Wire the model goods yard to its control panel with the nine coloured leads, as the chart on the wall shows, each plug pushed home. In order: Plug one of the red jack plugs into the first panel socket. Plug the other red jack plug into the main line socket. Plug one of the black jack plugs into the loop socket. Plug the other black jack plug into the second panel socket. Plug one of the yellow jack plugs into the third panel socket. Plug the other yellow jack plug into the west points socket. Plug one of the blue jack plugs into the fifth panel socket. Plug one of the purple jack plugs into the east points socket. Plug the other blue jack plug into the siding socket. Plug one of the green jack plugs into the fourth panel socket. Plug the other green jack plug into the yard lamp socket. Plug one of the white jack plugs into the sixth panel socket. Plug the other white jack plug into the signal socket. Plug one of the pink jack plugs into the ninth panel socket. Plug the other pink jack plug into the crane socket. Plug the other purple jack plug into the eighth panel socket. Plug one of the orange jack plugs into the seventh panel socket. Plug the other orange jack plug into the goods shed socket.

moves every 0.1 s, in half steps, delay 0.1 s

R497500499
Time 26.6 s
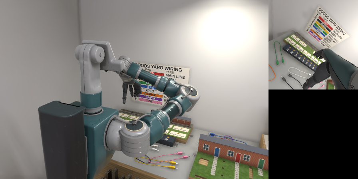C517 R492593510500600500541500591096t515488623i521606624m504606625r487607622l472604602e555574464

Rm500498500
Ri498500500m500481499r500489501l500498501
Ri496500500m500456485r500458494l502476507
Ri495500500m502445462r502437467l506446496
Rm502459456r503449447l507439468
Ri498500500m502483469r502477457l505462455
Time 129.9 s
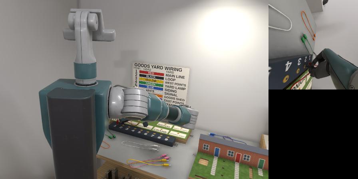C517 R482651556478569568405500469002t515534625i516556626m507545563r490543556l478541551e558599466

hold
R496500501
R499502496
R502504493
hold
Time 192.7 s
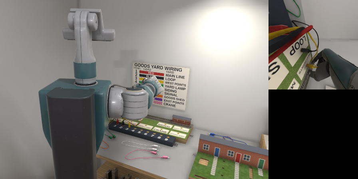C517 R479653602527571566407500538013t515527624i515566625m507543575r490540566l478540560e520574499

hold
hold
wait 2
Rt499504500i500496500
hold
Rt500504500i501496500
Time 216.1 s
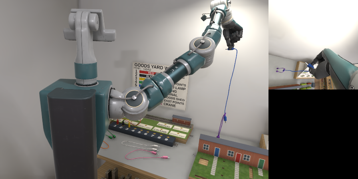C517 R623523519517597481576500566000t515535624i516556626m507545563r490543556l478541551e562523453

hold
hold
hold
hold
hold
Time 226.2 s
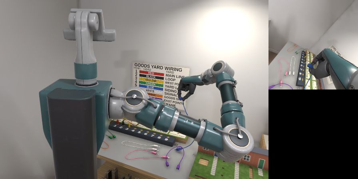C517 R555582482475595520427468560001t516535624i516556626m507545562r490543556l478541551e576587392

R445608485491480488500e487516477
R445608485493480488500e489506478
R445608487493480488500e493502483
R443606486493482488500e496500491
R443604486495482487500e501494497
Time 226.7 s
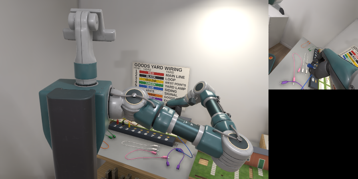C517 R541612478483598509414481548001t516535624i516556626m507545562r490543556l478541551e573590387

R443604486495480487500e512472508
R443608486495480487500e525440527
R443610486495482487500e536416548
R447606484497484488500e534420575
R453598489498484490500e530438592
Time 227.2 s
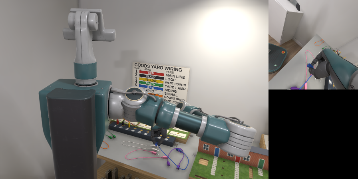C517 R527641474495600501406494532001t516535624i516556626m507545562r490543556l478541551e578578394

R465580492500490494500e517466586
R480562497500494496500e509484565
R490540497e505494541
R495526498
R497514499
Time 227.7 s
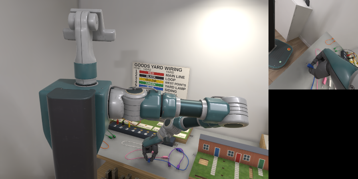C517 R519661472500600500403500524001t516535624i516556626m507545562r490543556l478541551e582568414

R497506499
R497502499
hold
hold
hold
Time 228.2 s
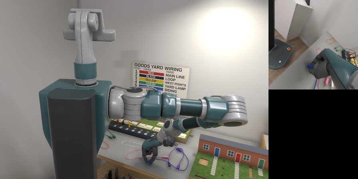C517 R519663472500600500403500524001t516535624i516556626m507545562r490543556l478541551e582568416

Rt500513496i502487495
Rt500502499i500498499
Rt500499500i500501500
Rt500499500i500501500
Rt500498500i500501500
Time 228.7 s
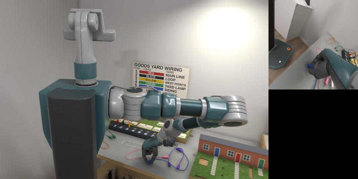C517 R519663472500600500403500524003t515533624i516557626m507545562r490543556l478541551e582568416

Rt500498500i500502500
Rt500493500i499509500m500499503r500499502l500499501
Rm500499504r500499504l500499503
Rt500497500i499506500m500499508r500497505l501498506
Rm500500505r500499506l501499505
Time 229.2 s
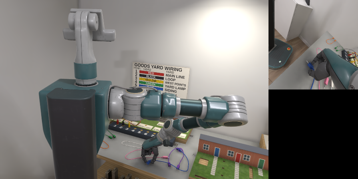C517 R519663472500600500403500524012t515527624i515565626m507544565r490542558l478541552e582568416

R497496499498500501500m500500504
R499486503492500501500m500500502r500501503l500500502
R502478506480500504500m500500502r500500502l500500502
R503482512464500508500m500500502r500500502
R503488518451500513500m499500502l500500501
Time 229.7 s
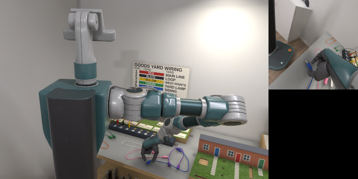C517 R520661473499600493403500524013t515527624i515567626m507544571r490541564l479539558e582568417

R502492523448500514500m499500502
R502494521445500513500m500500502
R503496518445500513500l501500501e479532579
R502496516449500512500m500500501
R502498510461502509500
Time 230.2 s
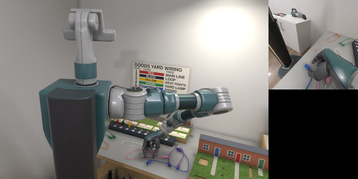C517 R520658477487584448403500524013t515527624i515567626m506543574r490541566l478539559e579570441

R499498509474500506500
R499500503488500503500
hold
R499498496
hold
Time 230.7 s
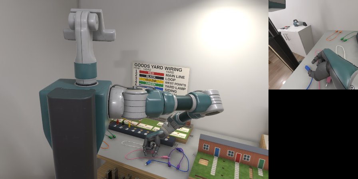C517 R521657478483571431403500524013t515527624i515567626m506543574r490541566l479539560e576574449

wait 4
R499500496
hold
hold
R499500498
hold
R499500496500502500500
R497502493500510500500
R497504488500522500500
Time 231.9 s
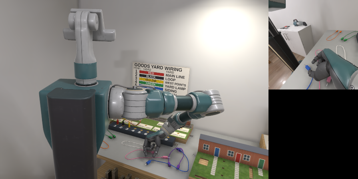C517 R521658478483571432403500525013t515527624i515567626m506543574r490541566l479539560e576574449

R498508484500534500500
R498510479500542500500
R499512477500544500500
R498512479500540500500
R499514486500528500500
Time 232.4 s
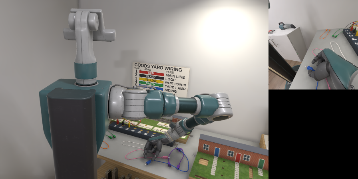C517 R520660474463571440415500553013t515527624i515567626m506543574r490541566l479539560e580573436

R496514491502518499500
R497512497
R499508496
R497504499
hold
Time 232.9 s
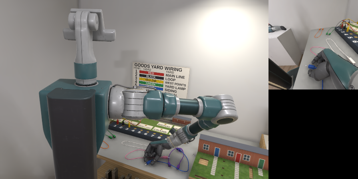C517 R520663472454571446424500565013t515527624i515567626m506543574r490541566l479539560e581573431

hold
Rt499502500i500497500
Rt500505500i501494500
R497502499i501493500
Rt500505500i501493500
Rt499505500i500493500
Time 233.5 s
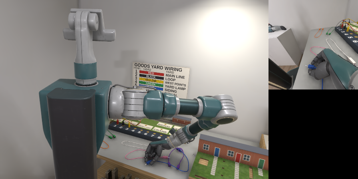C517 R519664472454571446424500565006t516531625i516561626m506543574r490541566l479539560e581573431

Ri500493500
Rt498501499
Rt500508497i502490496m500500499r500500499l500500499
Rt501516494i503484492m500500497r500500497l500500497
Rt502523491i504479489
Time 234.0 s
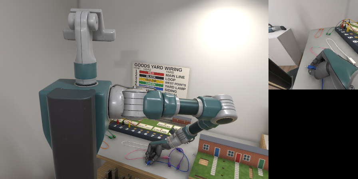C517 R519664472454571446424500565002t516532624i516555626m506543574r490541565l479539559e581574431

Ri503481491m500500497r500500497l501500497
Rt501522492m500500497r500500497l501501498
Rt501521493m500500497l501501498
R499500498500500500500i498481491m500500497r500500497l500500498
R499500498
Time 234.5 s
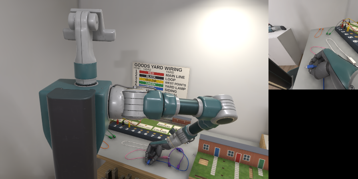C517 R519664472454571446424500565000t516535624i523554625m506544569r490541561l479540555e581573431

Rt504520493i499480491m500500497r500501497l500500498
hold
Ri504480492m500500497r500501498l500501498
Rt502518493i503483493m500500497r500501498
Rt503521492i504481492m500501498
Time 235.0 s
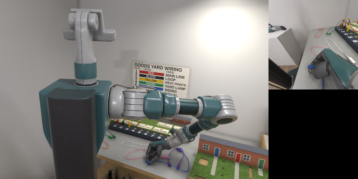C517 R520664472454571446424500565000t517534624i516555625m506544565r490541557l479541552e581574431

R497494499m500501498r499501499l500501499
R497486499t502515495i503486495r499501499
R495466504505500496500t501510497i501492497
R494446513510500492500
R493428526516500485500i501491497
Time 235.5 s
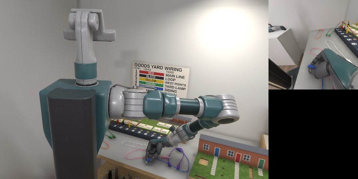C517 R519659473456573448424500565002t517534624i516556626m506545563r490543556l478542551e581572429

R491416538522500480500
R488412546527500476500i502489496
R487418548530500473500
R485434555534500472500t501509497i501490496
R484452564536500471500t501510497i501491497
